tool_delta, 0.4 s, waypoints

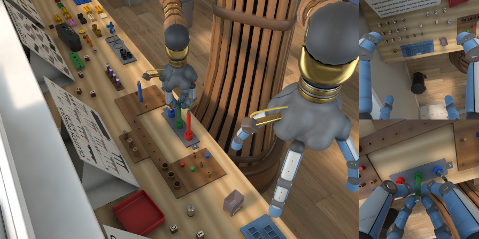R -20 886 946, 0 100 1, 55 -1 83, 20, tips 0 -20 178, 19 -1 179, 0 20 179, -20 0 179. L 204 540 405, 0 100 0, -89 0 45, 195, tips 0 110 179, 110 0 179, 0 -110 179, -110 0 179. Camera 1020, -1 72 70, 100 2 0

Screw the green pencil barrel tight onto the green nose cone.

R500500500500500456488t500506501i492501500m500492500r508500500 L500500500500500500500
